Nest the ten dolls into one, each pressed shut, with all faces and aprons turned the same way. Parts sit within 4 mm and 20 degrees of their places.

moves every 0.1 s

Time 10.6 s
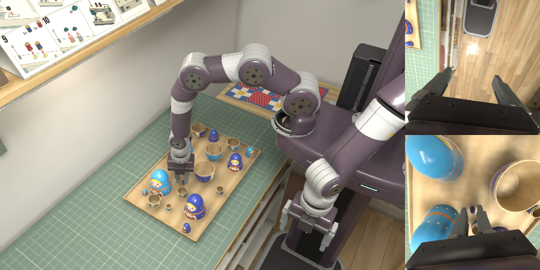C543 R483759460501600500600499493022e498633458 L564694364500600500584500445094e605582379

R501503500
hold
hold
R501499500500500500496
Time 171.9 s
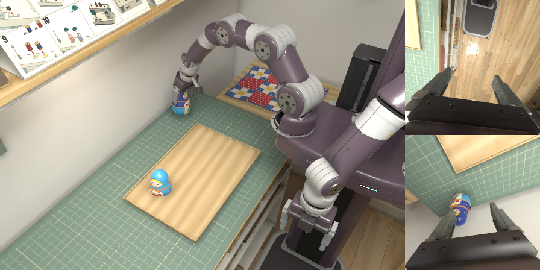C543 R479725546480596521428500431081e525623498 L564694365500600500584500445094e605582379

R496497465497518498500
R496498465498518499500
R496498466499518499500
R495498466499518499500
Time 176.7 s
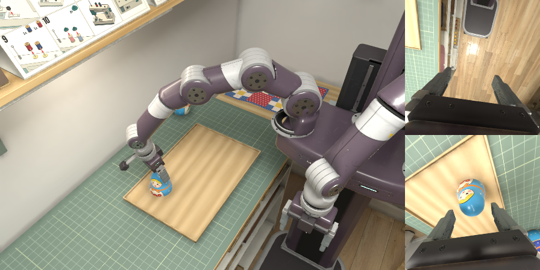C543 R461743457519597517434500575083e498637447 L564694364500600500584500445094e605582379

R502513501
R502514501
R502514501
R501513500
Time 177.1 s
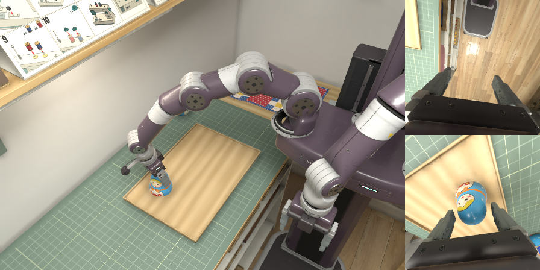C543 R461749457520597517434500575083e497642447 L564694364500600500584500445094e605582379

R501511500
R501508500
R501504500
R502502500
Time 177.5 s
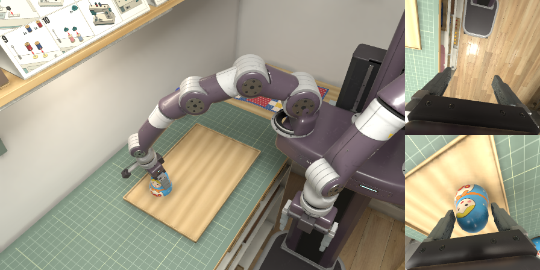C543 R461753457520597517434500575083e497646447 L564694364500600500584500445094e605582379

hold
hold
R501498500500500500460
R501498500500500500460
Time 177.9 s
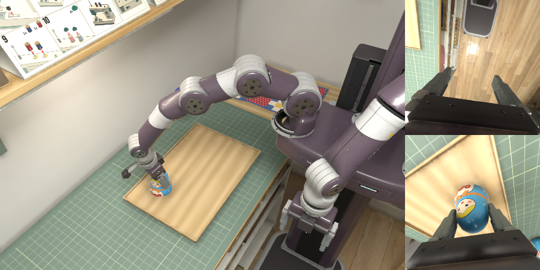C543 R461753457520597517434500575069e497646447 L564694364500600500584500445094e605582379

R501499500500500500460
R501499501500500500490
R501499501500500500490
R501499500500500500490
R502499500
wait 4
R501495501
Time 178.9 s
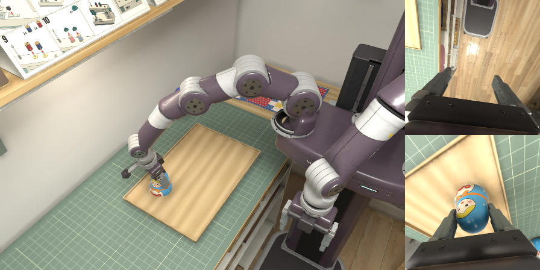C543 R461753457520597517434500575069e497646447 L564694364500600500584500445094e605582379

R501492501
R501490500
R502490500
R501490500
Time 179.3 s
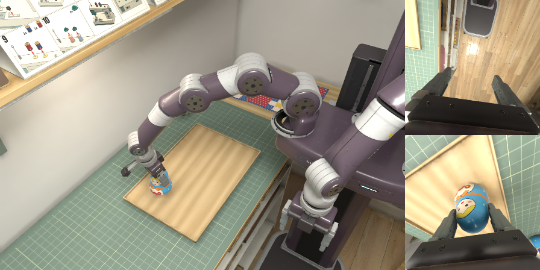C543 R461750457520597517434500575069e497643447 L564694364500600500584500445094e605582379

R500492500
hold
hold
hold
hold
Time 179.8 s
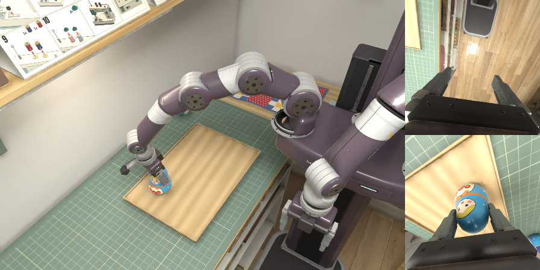C543 R461748457520596517434500575069e497642447 L564694364500600500584500445094e605582379

hold
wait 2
R502493500
R502486500500498500500
R502475501500495500500
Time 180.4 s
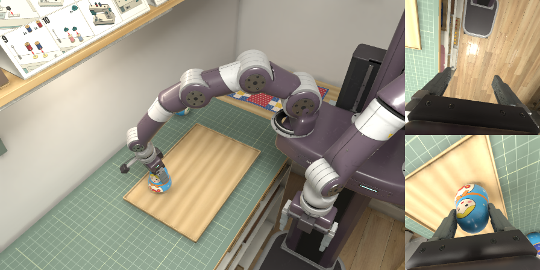C543 R461744457519597518433500574069e498639447 L564694364500600500584500445094e605582379

R503466502500491500500
R503461504500488500500
R503460508500485499500
R504462516500484499500
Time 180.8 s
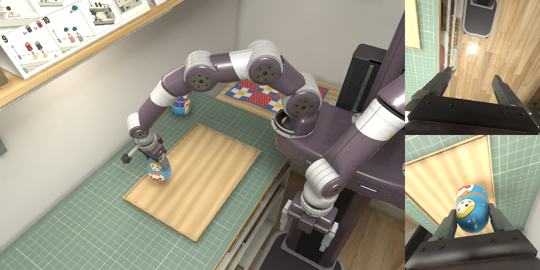C543 R462729459515597521420500560069e501625447 L564694364500600500584500445094e605582379

R504465524500484499500
R505471531500484499500
R505477535500484500500
R506482538500483500500
